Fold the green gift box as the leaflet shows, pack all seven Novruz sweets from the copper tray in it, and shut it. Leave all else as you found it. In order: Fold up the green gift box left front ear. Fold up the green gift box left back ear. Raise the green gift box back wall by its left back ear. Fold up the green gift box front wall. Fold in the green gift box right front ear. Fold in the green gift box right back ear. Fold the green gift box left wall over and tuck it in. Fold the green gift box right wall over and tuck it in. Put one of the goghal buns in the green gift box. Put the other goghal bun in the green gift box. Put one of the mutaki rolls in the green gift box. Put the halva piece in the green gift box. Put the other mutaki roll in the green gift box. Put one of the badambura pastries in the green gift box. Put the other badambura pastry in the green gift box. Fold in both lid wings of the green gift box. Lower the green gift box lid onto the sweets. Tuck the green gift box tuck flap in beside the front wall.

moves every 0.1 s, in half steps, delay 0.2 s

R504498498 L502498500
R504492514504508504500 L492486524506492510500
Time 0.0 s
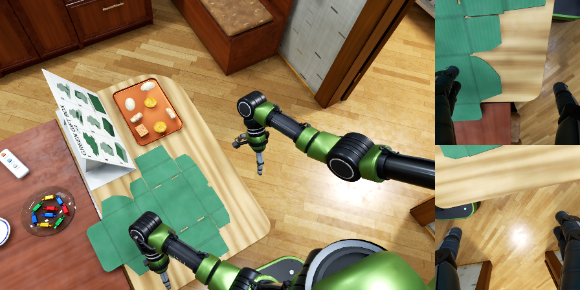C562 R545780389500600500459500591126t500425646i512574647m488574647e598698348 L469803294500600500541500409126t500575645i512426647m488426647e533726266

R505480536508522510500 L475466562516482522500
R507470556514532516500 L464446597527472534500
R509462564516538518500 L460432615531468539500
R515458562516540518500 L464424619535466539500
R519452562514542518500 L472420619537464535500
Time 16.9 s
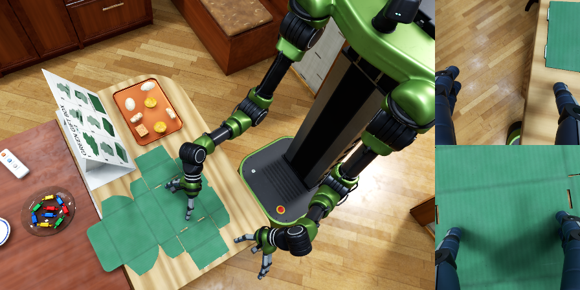C562 R480824356461589478448498585126t500425645i512574647m488578645e551792443 L547818303463586466442507581126t500575645i512426647m488426647e630801369

Rm500490505
Rm500489505
R506510500m500488505 L496498508
R506496500m500487505 L486498520
R500486508m500487504 L479498532
R488482524506500502500m500488504 L477498536
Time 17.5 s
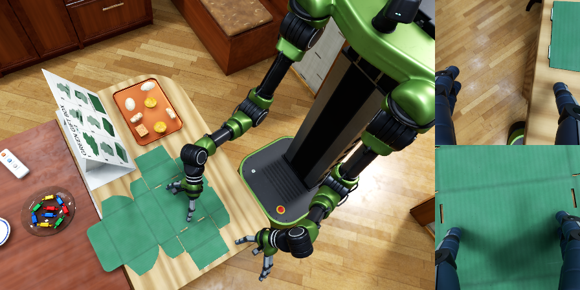C562 R480823355461589479448497585126t500425645i512574647m488578646e551792443 L547818303463586465442507581126t500575645i512426647m488426647e630801369

R473482547504500504500m500492502 L477498538
R459484565504502504500m500503499 L479496534500500500500
R459492565m500508497 L479496532
R469506549 L481496528
R483520528502500502500 L482498526
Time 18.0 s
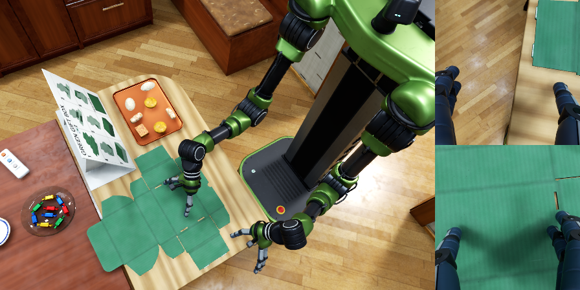C562 R477821361460590482448494585126t500425645i512574647m488565650e550792444 L543818309463586465441507581126t500575645i512426647m488426647e630801371

R494530514m500503499 L486500524
R498534506 L488512522
R502540504 L490532520
R502542502 L488542520
Rt500503502 L484532520
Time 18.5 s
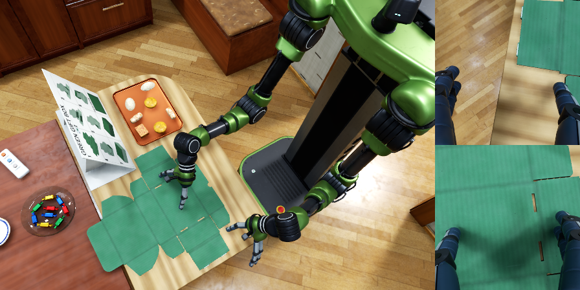C562 R472823367459589481448494585126t500423645i512574647m488574647e550793448 L539818315463586465441507581126t500575645i512426647m488426647e630801372

Rt500504502 L484512516504502502500
Rt500504502 L486494508508506506500
Rt500504502m500498501 L486482502512510508500
Rt500504502 L484470504516512510500t500506498
Rt500504502m500497501 L478466512518512512500t500507497
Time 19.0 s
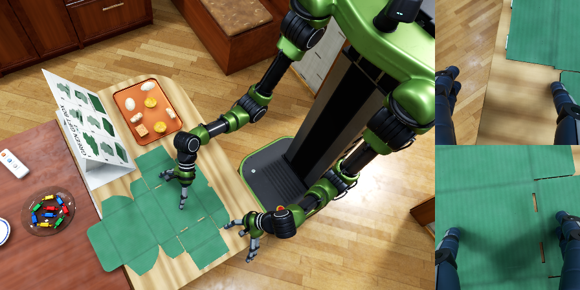C562 R472823367459589479448496585126t500423645i512574647m488576646e550793448 L537823319462586467442505581126t500571647i512426647m488426647e631802374

Rt500505501m500496501 L470468521522514516500t500510496
L463472533522514516500t500513495
Rm500495502 L457480541518512512500t500516493
R502538502512502502500 L453490551t500520492
Rt500504502m500493503 L453502559t500521491
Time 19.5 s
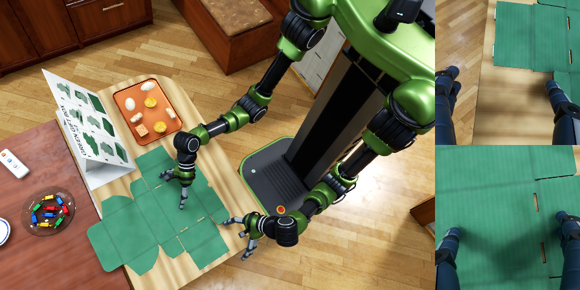C562 R472824367459589478448497585126t500424645i512574647m488577645e550793448 L533816321451586483450489586121t500564650i512426647m488426647e628801370

L457514565494498492500t500515493
Rt500505503m500492504 L465514565484492486500
L471514563476488482500t500497502
Rm500493503 L473518563470482481500t500494503
Rt500507504m500493503 L479524556468482481500t500491505
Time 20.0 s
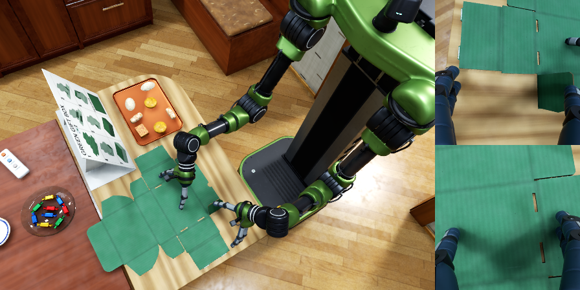C562 R472824368459589479448496585126t500423644i512574647m488575646e550793448 L524814333450585486451485586126t500588639i512426647m488426647e626801371

Rt500508504 L483534546470482483500t500489506
Rm500493503 L489534530478486486500t500488506
Rt500509503m500492502 L494524514t500487506
Lt500487506
Lt500486506
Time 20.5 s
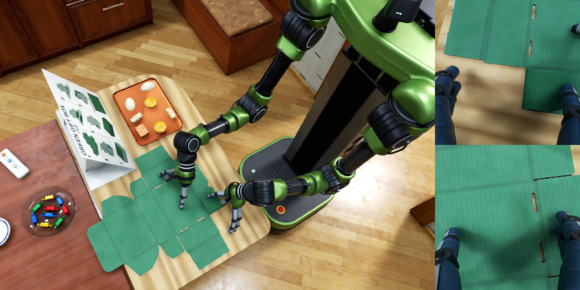C562 R472823368459589479448496585126t500423645i512574647m488575647e550793448 L521819344464586464441509580126t500584642i512426647m488426647e627801377

Rt500510504 L500504494t500485506
Lt500485506
Rt500511504 L500502496500500502500t500484506
Rm500491504 L500498520498508520500t500483506
Rt500512504 L503490544499514538500t500489504i500504500m500504500
Rm500490504 L505492544499514536500t500497502i500512500m500512500
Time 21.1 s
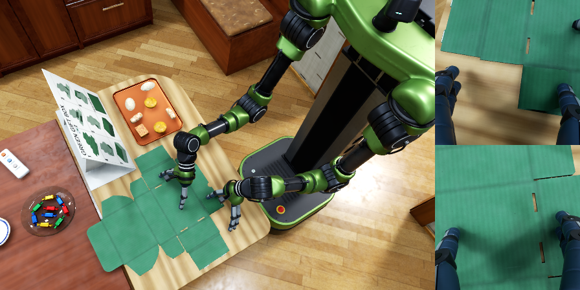C562 R472823368459589479448496585126t500423645i512574647m488575646e550793448 L520820345465585462440511579126t500579643i512426647m488426647e627801377

Rm500489504 Lt500505499i500512500m500512500
Rt500511504m500488504 L498496508500504510500t500506498i500511499m500511499
Li500511500m500511500
Rm500487505 Li500511500m500511500
Rt500512505 L498502498i500512500m500512500
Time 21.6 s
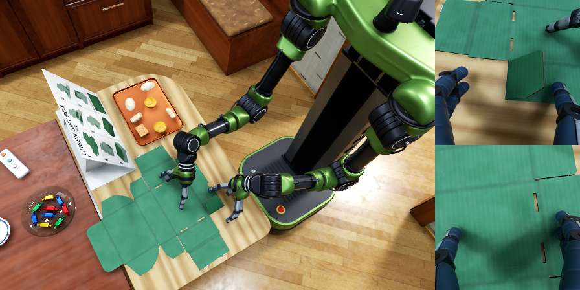C562 R472823367459589479448497585126t500424645i512574647m488576646e550793448 L521818352447577464445500583118t500574646i512439647m488439647e638802381

Rm500486505 Li500512500m500512500
Li500512500m500512500
Rm500485505 Li500512500m500512500
Rt500513505 Li500512500m500512500
Li500512500m500512500
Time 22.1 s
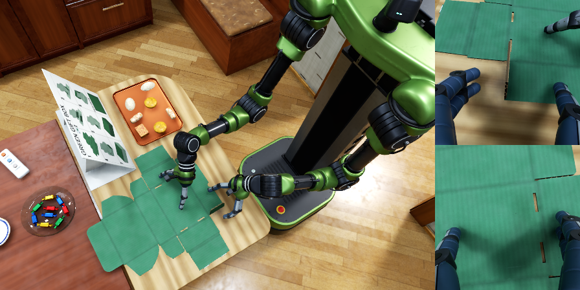C562 R472823367459589479448496585126t500424645i512574647m488576646e550793448 L521818352446576465445500583102t500575645i512456647m488456647e638802381

Rm500485505 Li500512500m500512500
Rt500514505m500484505 Li500512500m500512500
Li500512500m500512500
Rm500483505 Li500512500m500512500
Lt500499500
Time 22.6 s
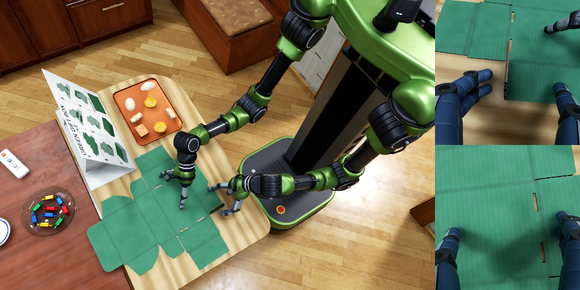C562 R472823367459589479448496585126t500424645i512574647m488576646e550793448 L521818352446576465445500583085t500575645i512473647m488473647e638802381

Rt500515505 Lt500492502i500503498m500503498
Rm500482505 Lt500497500i500503500m500503500
Lt500490500i500504500m500504500
Lt500491499i500503501m500503501
Rt500516505m500481505 Lt500490499i500503500m500503500
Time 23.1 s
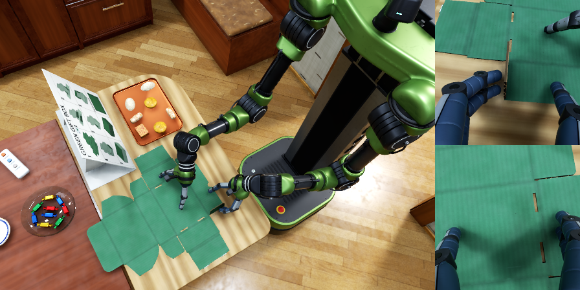C562 R472823367459589479448496585126t500424645i512574647m488576646e550793448 L521818352446576465445500583069t500570647i512484646m488484646e638802381

Lt500490499
Rt500516506 Lt500489500
Rm500480506 Lt500488500
Lt500488500
Rt500517506 Lt500488500
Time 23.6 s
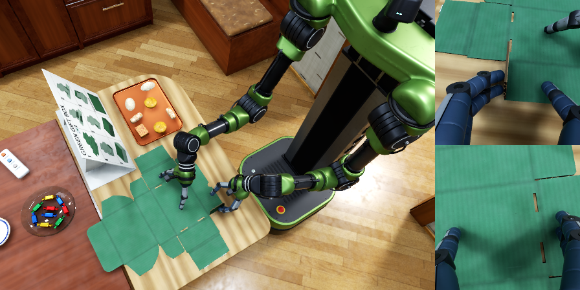C562 R472823367459589479448496585126t500424645i512574647m488575646e550793448 L521818352446576465445500583052t500556645i512487647m488487647e638802381

Rm500480506 Lt500488500
Lt500488500
Lt500488500
Rt500518506 Lt500488500
Rm500479507 Lt500488500
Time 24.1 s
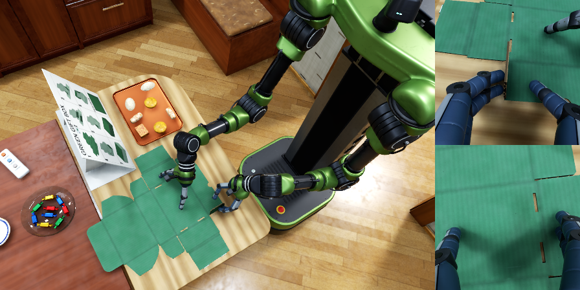C562 R472823367459589479448496585126t500424645i512574647m488575646e550793448 L521818352446576465445500583034t500538646i512488647m488488647e638802381

Lt500488500
Lt500488500
Rt500518506 Lt500497499i500503499m500503499
Rm500478506 Lt500491496i500509497m500509497
Rt500519506 Lt500497500i500501500m500501500
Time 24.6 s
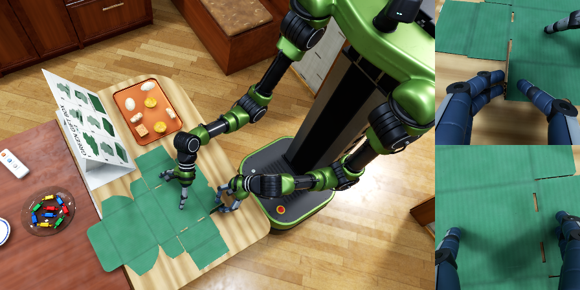C562 R473823367459589479448496585126t500424645i512574647m488575647e550793448 L521818352446576465445500583016t500520646i512488647m488488647e638802381

Lt500491498i500504499m500504499
Lt500487495i500507496m500508496
Lt500483492i500512495m500512495
Lt500485493i500512495m500513494
Lt500487494
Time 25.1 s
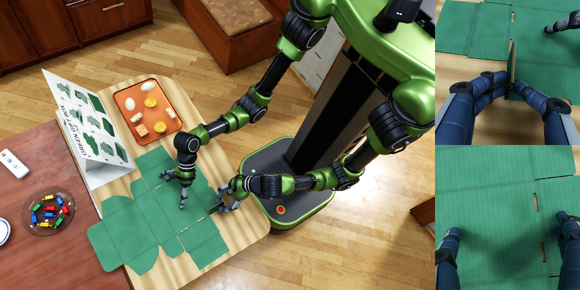C562 R473823367459589479448496585126t500424645i512574647m488575647e550793448 L521818352446576465445500583000t500510643i512493645m488493645e638802381

L496498498i500512495
L488486492504500494500t500487494
Rm500478505 L476472484510500486500
L460464475514500480500
Rt500519505m500478505 L449464469516500476500
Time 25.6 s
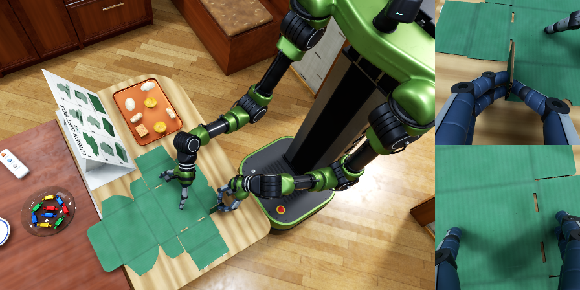C562 R473823367459589479448496585126t500425645i512574647m488574647e550793448 L520818351447577465445500583000t500509642i512494645m488494645e637802380

L439470463516500476500
L435480459518500476500
Rt500519506 L433494457518500476500
L435506459516500476500
L443516463514500478500
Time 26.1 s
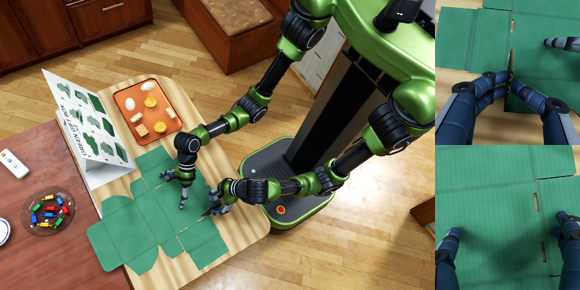C562 R473823367459589479448496585126t500425645i512574647m488573647e550793448 L512812346461588474445500584000t500509643i512494645m488494644e616799372

Rm500480505 L451522469514500482500
L466518479i500513493
Rm500481506 L480512488504498494500
hold
hold
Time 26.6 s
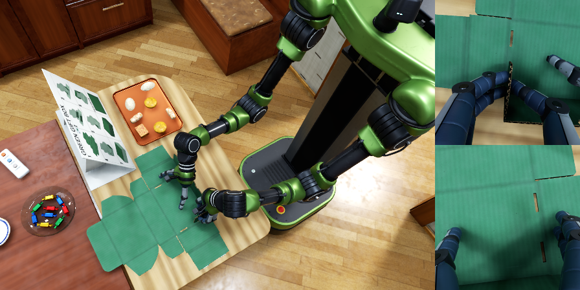C562 R473823367459589479448496585126t500425645i512574647m488573647e550793448 L502814339475595484445500584000t500509643i512494645m488494644e599792364

Rm500481505
Rt500518507m500482505 L494504498500500502500
hold
hold
Rt500518506 L498502500500500500500
Rm500483505
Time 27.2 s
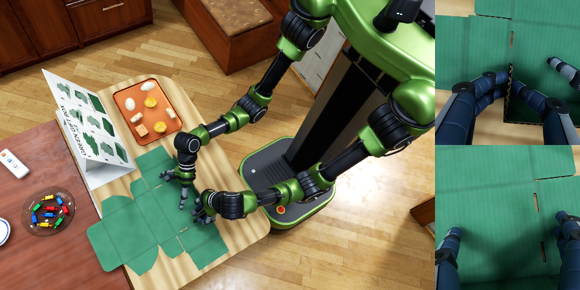C562 R473823367459589479448496585126t500425646i512574647m488573647e550793448 L501814339476596484445500584000t500509643i512495645m488494644e599791364

Rt500518505m500483504
Rm500484504 L494504498
hold
Lt500490495i500509495m500508497
Rt500517505 Lt500497499i500503499m500502499
Rm500484505 Lt500501500i500499500m500499500
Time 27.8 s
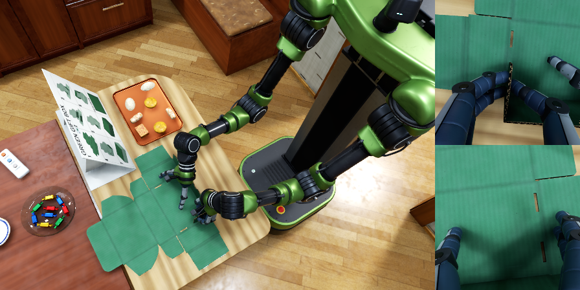C562 R473823367459589479448496585126t500425646i512574647m488573647e550793448 L502814339476596484445500584000t500509643i512495645m488494644e598791364

Lt500502500i500498500m500498500
Rm500485505 Lt500503500i500497500m500497500
Lt500505500i500495500m500495500
Rm500485504 Lt500516502i500483501m500484502
Lt500518502i500479501m500481502
Rt500516505 Lm500483502
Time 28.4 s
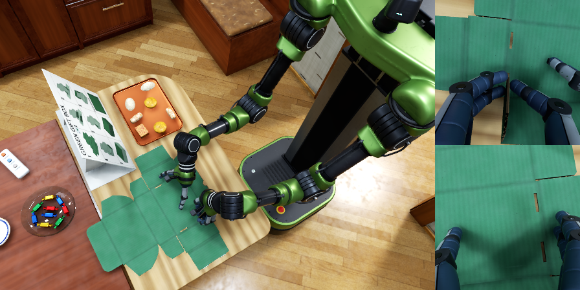C562 R473823367459589479448496585126t500426646i512574647m488573647e550793448 L501814339476596484445500584005t500512643i512491645m488490644e598791364

Lt500508501
Rm500486504
Li500498500
L498496500498500502500t500505500i500495500m500495500
L496476496490498508500t500510500i500490500m500490500
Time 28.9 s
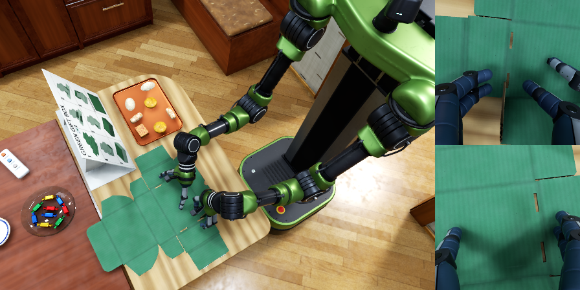C562 R473823367459589479448496585126t500425646i512574647m488573647e550793448 L501814339476596484445500584043t500531645i512470646m488470647e599791364

L494450494482496516500t500505500i500495500m500495500
Rm500487505 L492426494476496520500t500510500i500490500m500490500
L492416492474496520500t500504500i500496500m500496500
L494436478476496520500t500512500i500488500m500488500
Rt500515505m500487504 L499462452478496518500t500504500i500496500m500496500
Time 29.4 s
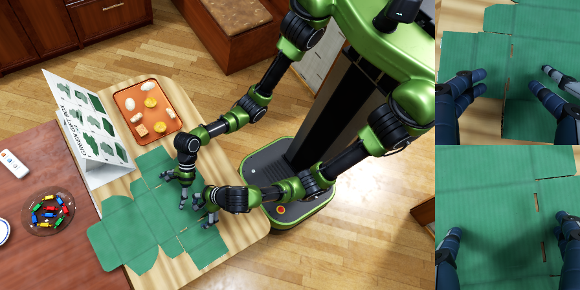C562 R473823367459589479448496585126t500426646i512574647m488573647e550793448 L500805338468591474443503582062t500540645i512461646m488461647e600792365

L508486402480496516500t500510500i500489500m500489500
L515496360482496516500t500504500i500496500m500496500
Rm500488503 L511502336482496516500t500511500i500488500m500488500
L503510336484496514500t500517500i500483500m500483500
L487540350488498512500t500520501i500481501m500481501
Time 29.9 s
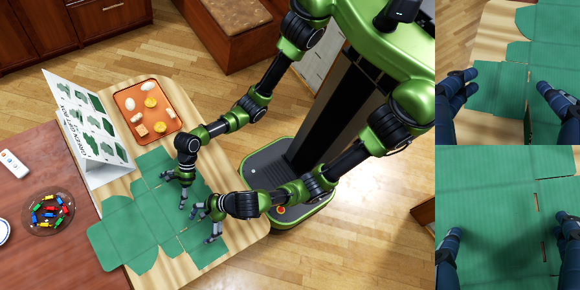C562 R473823367459589479448496585126t500425646i512574647m488573647e550793448 L501798321457581460440508580083t500551646i512451647m488451647e602793363

Rm500489504 L478574368492498508500i500486501m500485500
L474610396494500506500t500510499i500490499m500490499
Rt500514506 L475622424496500506500t500505499
L481612462m500497499
Rt500514505m500489503 L484588492
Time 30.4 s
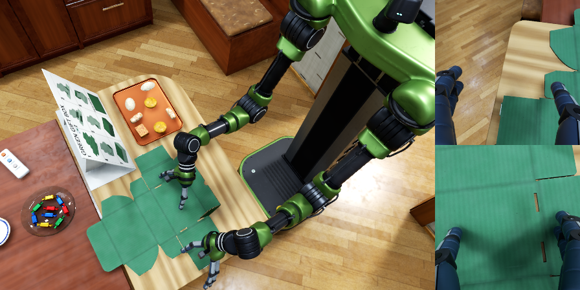C562 R473823367459589479448496585126t500426646i512574647m488573647e550793448 L498810292452575454439509579126t500573646i512429647m488428647e602790353

Rm500490503 L484554514i500499500
L482524520500502500500
L486498512506506502500
Rm500490503 L488488504510512506500
Rt500513504 L484476500514516510500t500503499
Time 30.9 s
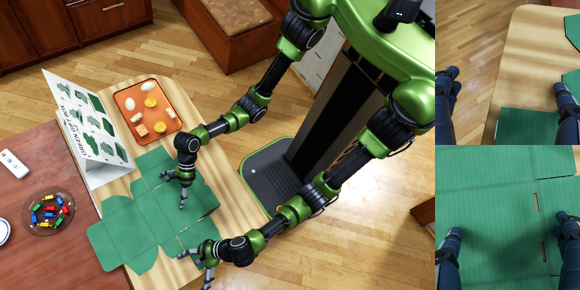C562 R473823367459589479448496585126t500426646i512574647m488573647e550793448 L495823290450574454439508579126t500574646i512426646m488426647e602790353

Rm500490503 L478470504518520512500
Rm500490503 L468468515520522514500t500506498
L458470525522522514500t500508497
Rt500512504 L455476539518518512500t500510496
Rm500490504 L453480547512514508500t500509496
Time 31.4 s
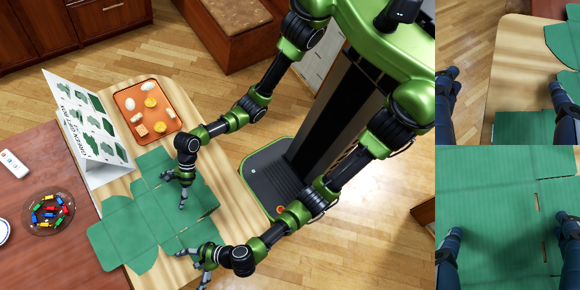C562 R473823367459589479448497585126t500426646i512574647m488574646e550793448 L491818291440574469449494586126t500569648i512426647m488426646e600787348

L457486553506506504500t500506497
Rt500512504 L461490555500500500500
Rm500491503 L463498561492492494500
L467506565486486490500t500501499
L473514569480478484500t500499500
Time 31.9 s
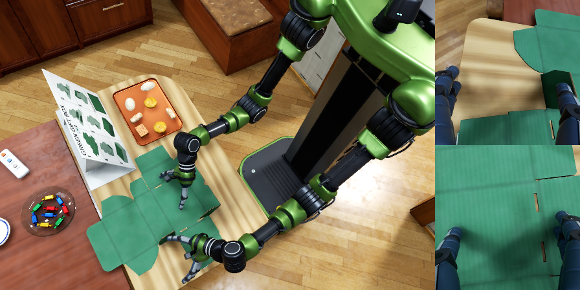C562 R473823367459589479448496585126t500426646i512574647m488573647e550793448 L482814302435573478455487588126t500579644i512426647m488426646e596784348

Rm500492503 L481524564476472482500
Rt500511504 L489534554476474484500t500499501
L493538540478478488500t500499501
L496530522486486492500t500498501
Lt500498501
